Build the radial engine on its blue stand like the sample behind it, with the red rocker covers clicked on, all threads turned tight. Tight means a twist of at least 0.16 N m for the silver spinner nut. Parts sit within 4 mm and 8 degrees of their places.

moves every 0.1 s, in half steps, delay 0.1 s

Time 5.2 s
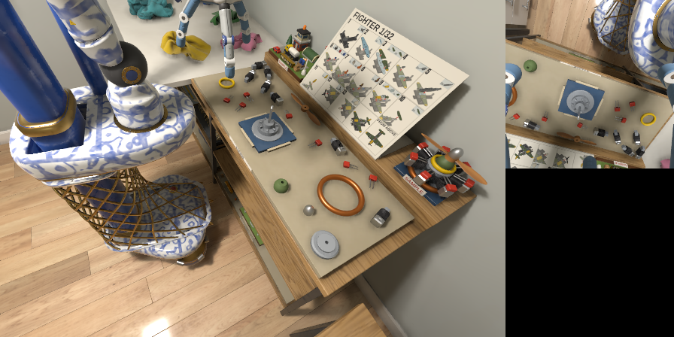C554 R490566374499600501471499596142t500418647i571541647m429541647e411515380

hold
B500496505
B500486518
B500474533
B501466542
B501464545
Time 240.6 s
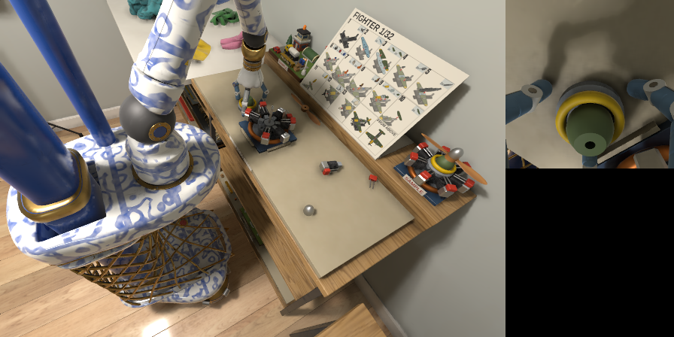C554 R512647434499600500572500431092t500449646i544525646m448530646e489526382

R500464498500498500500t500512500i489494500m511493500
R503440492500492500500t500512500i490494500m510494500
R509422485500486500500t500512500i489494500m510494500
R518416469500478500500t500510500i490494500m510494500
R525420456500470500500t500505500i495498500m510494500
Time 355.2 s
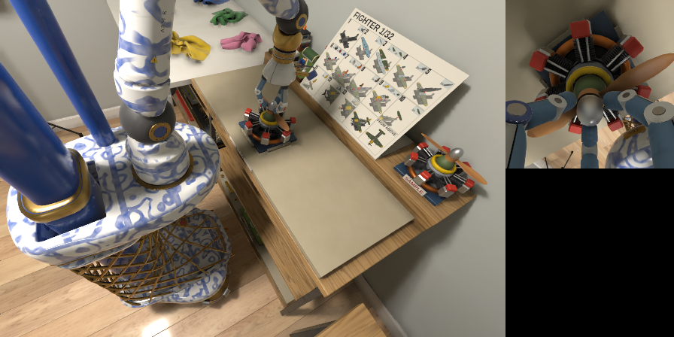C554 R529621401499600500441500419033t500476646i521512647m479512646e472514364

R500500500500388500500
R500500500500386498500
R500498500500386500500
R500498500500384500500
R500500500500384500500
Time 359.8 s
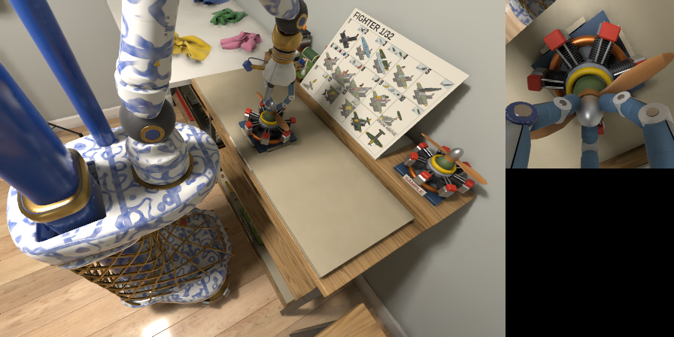C554 R529621401499600500569501572022t500481646i516510646m484510646e474514361

R500500500502616500500
R500500500500616500500
R500498500500616500500
R500498500500616500500
R500500500500614500500
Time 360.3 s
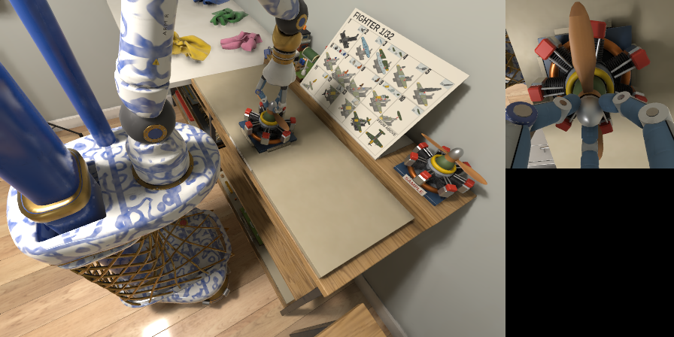C554 R529621401499600500596501471022t500481646i516510646m484510646e473514362

R500500500500614500500
R500498500500616500500
R500498500500616500500i485493493
R500500500500616500500
R500500500500616500500
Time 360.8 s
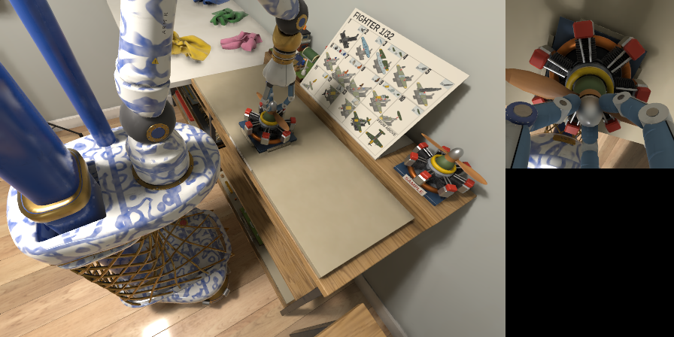C554 R529621401499600500519500402022t500481646i516510646m484510646e472514363

R500498500500614500500
R500498500500608500500t500508497i489494495m510494495
R500500500500570500500t500503499i496498499m503498499
R500500500500526500500t500499500i501500500m499500500
R500500500500506500500t500499500i501501500m499501500
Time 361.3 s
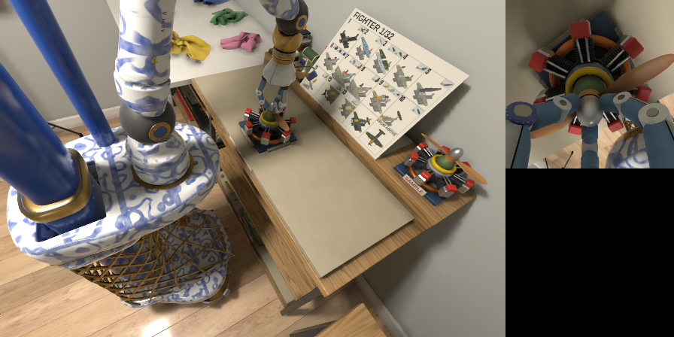C554 R529621401499600500438500421024t500480646i517510647m483510646e472514364

Rt500498500i501501500m499501500
Rt500498500i502501500m498501500
Rt500497500i502502500m497501500
Rt500499500
Rt500499500i502501500
Rt500499500m499501500
R500498500500492500500
R500498500500454500500t500499500
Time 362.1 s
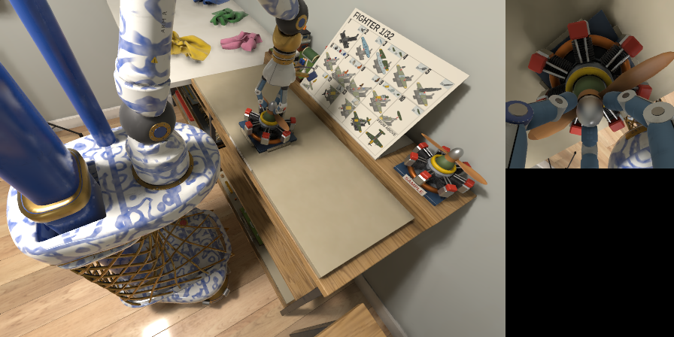C554 R529621401499600500437500422032t500477646i521513647m479512647e472514364

R500500500500412500500t500499500
R500500500500392500500
R500500500500388500500
R500500500500388500500
R500500500500388500500
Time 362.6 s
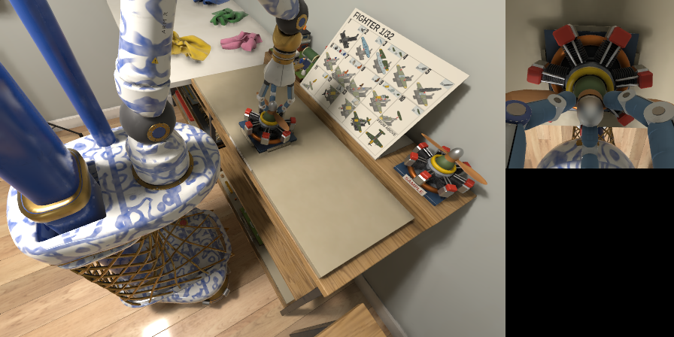C554 R529621401499600500509500400034t500475646i521513647m479513647e472514363

R500500500500388500500
R500500500500388500500
R500498500500388500500
R500498500500388500500
R500500500500388500500
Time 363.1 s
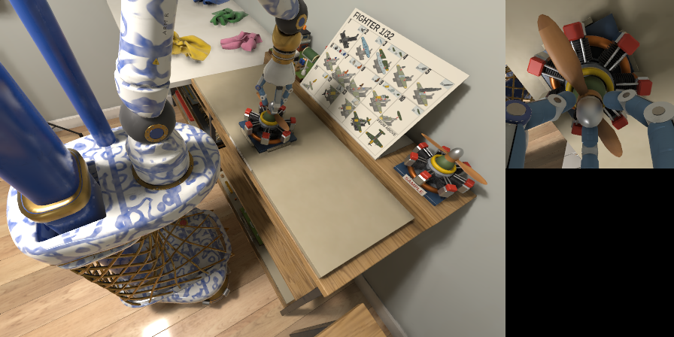C554 R529621401499600500591500460034t500475646i521513647m479513647e473514362

R500500500500390500500
R500500500500390500500
R500500500500388502500
R500500500500388502500
R500500500500388500500
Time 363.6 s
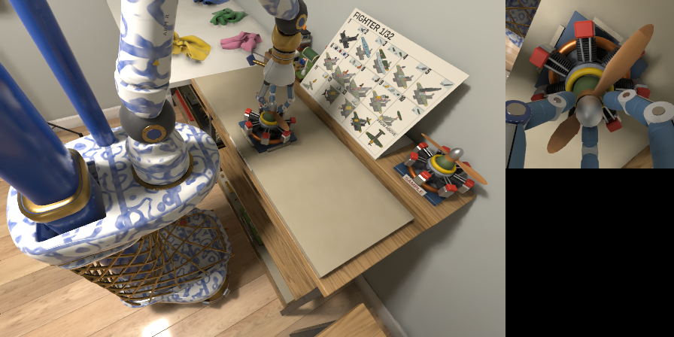C554 R529621401499600500580501560034t500475646i521513647m479513647e473514361

R500500500500388500500
R500498498500396500500t500502500i497498499m502498500
R500500500500436500500t500505500i495496499m504497500
R500500500500478500500
R500500500500496500500t500505500i496497500m505498500
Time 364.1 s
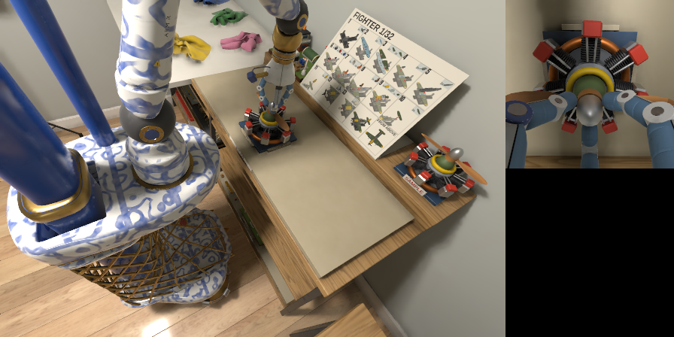C554 R529621401499600500502500600029t500477646i519511647m480511647e474514360

Rt500499500i500501500m505498500
Rt500501499i498499499m502499499
Rt500505498i493496497m506496497
Rt500509497i489494495m510494495
R500500500500508500500
R500500500500544500500m510495495
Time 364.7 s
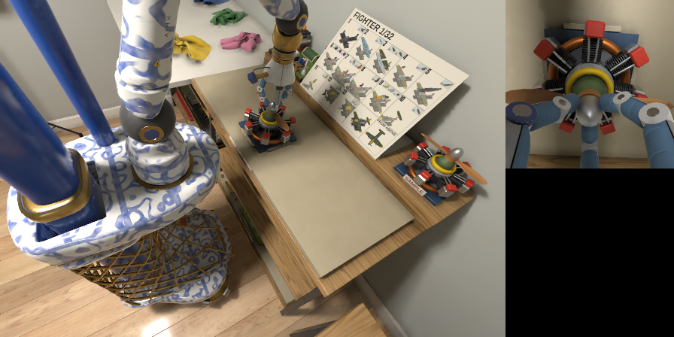C554 R529621401499600500500500600023t500480646i516510646m483509647e474514360

R500498500500582500500
R500498500500598500500m510494495
R500500500500602500500t500509496i488494494m511493494
R500500500500602500500t500510495i487493493m512492493
R498500500500602500500i486493493m513492493
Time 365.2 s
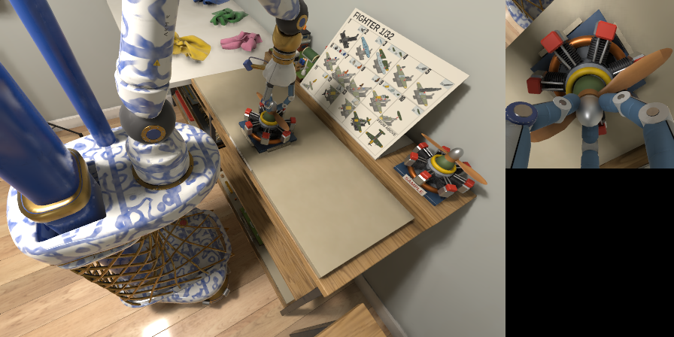C554 R529621401499600500572501569022t500481646i517509646m484510646e474514361

R498498500500602500500
R500498500500602500500
R500498500500602500500
R500498500500602500500
R500498500500602500500
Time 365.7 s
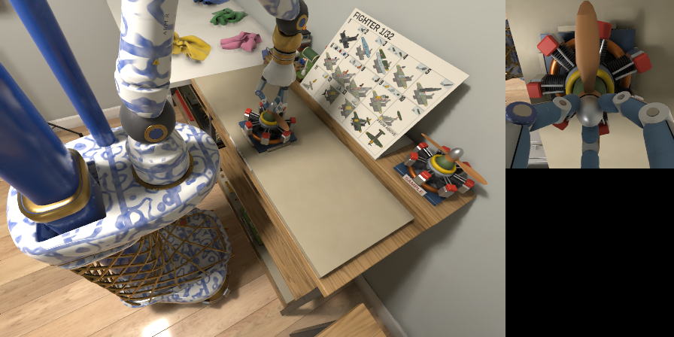C554 R529621401499600500598501480022t500481646i516509646m484510646e473514362

R498498502500602500500
R498498502500604500500
R500498500500596500500
R500498500500558498500
R500498502500520498500i485494493m512491493
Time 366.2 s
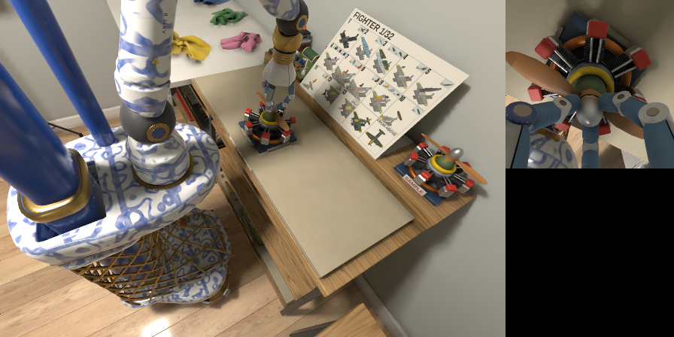C554 R529621401499600500545501410022t500481646i517509646m485511646e472514363

R500498502500504500500
hold
R500500500500502500500t500512495i481494491m514487491
R500498500500514500500t500518491i474490484m521483485
R500498500500526500500i473489484m522482484
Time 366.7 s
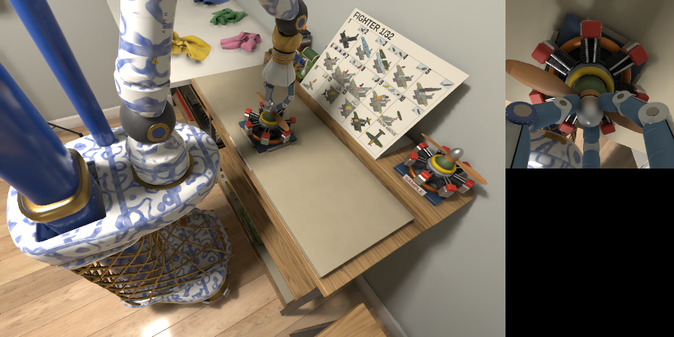C554 R529621401499600500539500408022t500481646i517509646m485511646e472514363

R500498500500532500500t500518491
R500498500500534500500i473490484
R500498500500534500500
R500498500500534500500
R500498500500534500500
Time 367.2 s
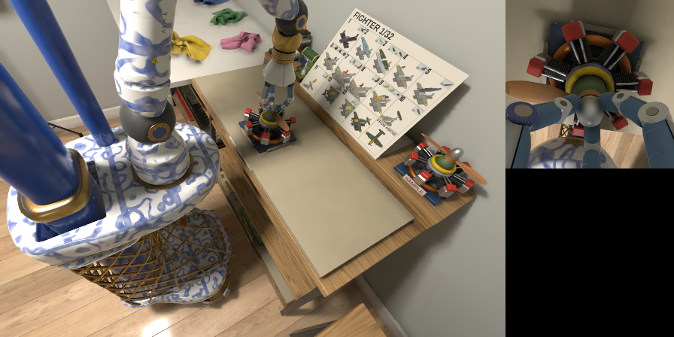C554 R529621401499600500510500401021t500482646i517508646m486512646e472514364

R500498500500534500500i472492484m520480485
R500498500500534500500
R500498500500534500500i470494484m518478485
R498498500500532500500i471496484m518477485
R498498500500532500500i471498484m517475484
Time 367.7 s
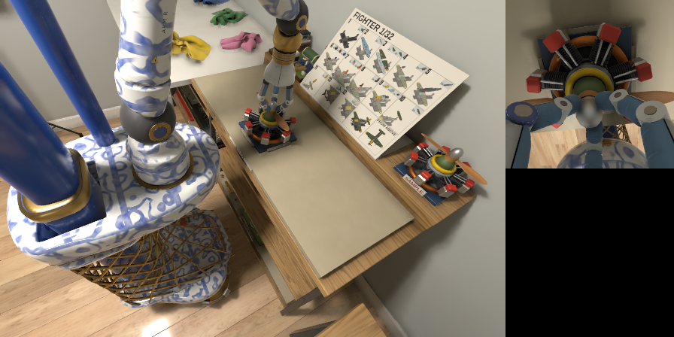C554 R529621401499600500479500402021t500482646i517505646m487514646e472514364

R496498502500534500500
R496498502500534500500i470501485m516473484
R496498502500534500500m515472484
R496498502500532500500t500514493i477498488m515479488
R498498502500522500500t500506498i494495497m504494497
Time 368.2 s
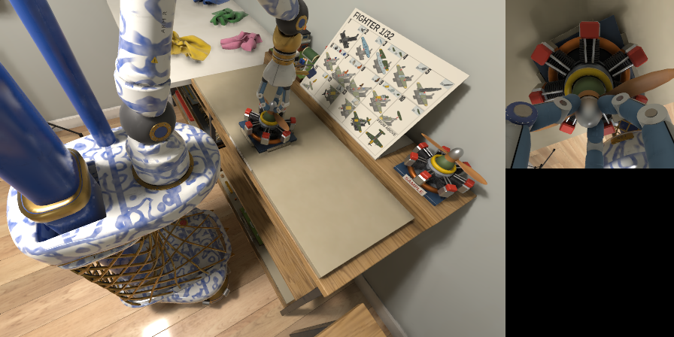C554 R529621401499600500451500413021t500481646i514509646m488515646e472514364

Rt500501500i502497500m498500501
Rt500500499i502497500
Rt500499499i502498499m496500500
Rt500499499i502498499m497500500
Rt500497500i502499499m496501500
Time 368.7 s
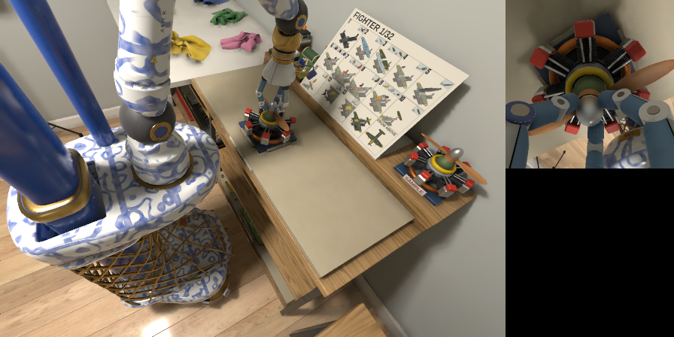C554 R529621401499600500445500416027t500479646i519507646m486516646e471514364

Rt500498500i502499499m497501500
R500500500t500499500
Rt500501500i501500500
Rt500500501i501503501m498499500
R500500500t500499500i500505501m497497500
Rt500498500i500505501m497497500
Rm498497500
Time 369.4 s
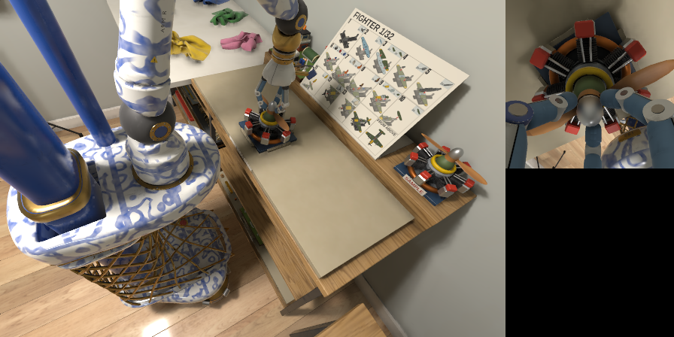C554 R529621401499600500445500416032t500476646i521509646m481515646e471514364

Ri500502500
Rm499499500
hold
R500500500500492500500
R500500500500454500500
R500500500500420500500t500502500i498499500m502498500
R500498500500440500500t500504500i497498500m504497500
